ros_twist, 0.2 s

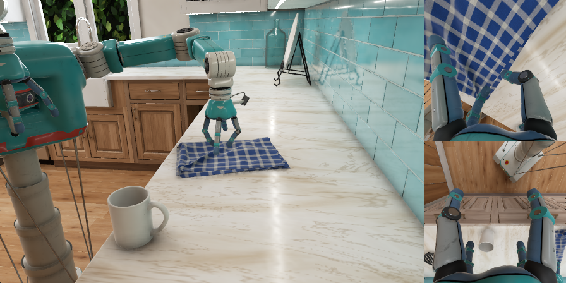R 418 1 233, 0 0 -100, 0 100 0, 126, tips 0 -73 123, 72 0 123, 0 72 123, -72 0 123. L 484 467 83, -1 0 -100, 71 71 -1, 30, tips 0 22 123, 93 0 111, 0 -22 123, -96 0 109. Camera 1141 -23 401, -77 53 -36, 58 81 -3

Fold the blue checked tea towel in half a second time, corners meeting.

right_twist: {linear: {x: 0.000, y: 0.000, z: 0.000}, angular: {x: 0.00, y: 0.00, z: 0.00}}
right_gripper: {position: 0.126}
right_thumb: {thumb_x: 0.000, thumb_y: 0.000, thumb_z: 0.000}
right_index: {index_x: 0.000, index_y: 0.000, index_z: 0.000}
right_middle: {middle_x: 0.000, middle_y: 0.000, middle_z: 0.000}
right_ring: {ring_x: 0.000, ring_y: 0.000, ring_z: 0.000}
left_twist: {linear: {x: 0.049, y: 0.117, z: 0.004}, angular: {x: 0.02, y: -0.02, z: -0.67}}
left_gripper: {position: 0.030}
left_thumb: {thumb_x: 0.000, thumb_y: 0.000, thumb_z: 0.000}
left_index: {index_x: 0.000, index_y: 0.000, index_z: 0.000}
left_middle: {middle_x: 0.000, middle_y: 0.000, middle_z: 0.000}
left_ring: {ring_x: 0.000, ring_y: 0.000, ring_z: 0.000}
